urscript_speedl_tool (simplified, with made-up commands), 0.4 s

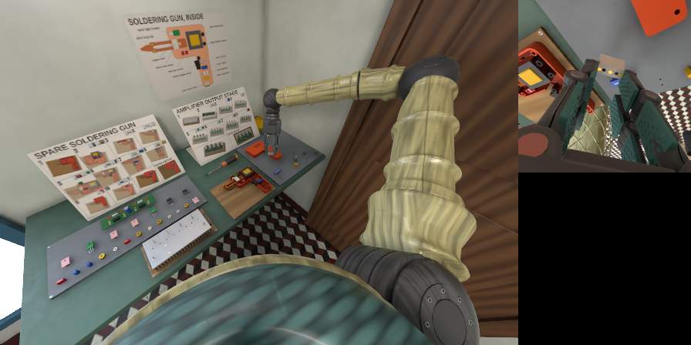R 56 543 656, -2 94 -35, 100 0 -5, 26. Base. Head -27 47. Camera 1454, 0 73 68, 100 0 0

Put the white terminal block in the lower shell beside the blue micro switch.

speedl(in_tool([-0.228, -0.049, 0.095, -0.46, 0.00, -1.18]), a=5)
rq_move(210)
set_base([0.000, 0.000, 0.000])
set_head([0.00, 0.00])
